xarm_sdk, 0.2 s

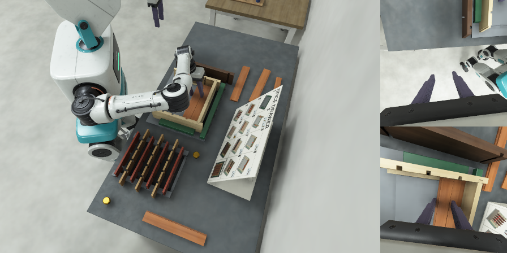R 480 -11 40, 21 -12 -97, 84 -48 24, 48. L 340 402 186, 0 0 -100, -42 -91 0, 56. Base. Camera 326 -767 1021, 8 50 -86, 99 -15 0
right.set_servo_cartesian([480.5, -10.9, 40.1, 165.8, 0.0, 60.5])
right.set_gripper_position(316)
left.set_servo_cartesian([340.4, 401.6, 185.9, 179.9, 0.1, -25.0])
left.set_gripper_position(371)
base.move(0.0, 0.0, 0.0)

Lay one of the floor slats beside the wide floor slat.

right.set_servo_cartesian([477.2, -12.4, 40.1, 165.8, 0.0, 60.5])
right.set_gripper_position(314)
left.set_servo_cartesian([340.5, 401.6, 185.9, 179.9, 0.1, -25.0])
base.move(-0.1, -0.1, 0.0)
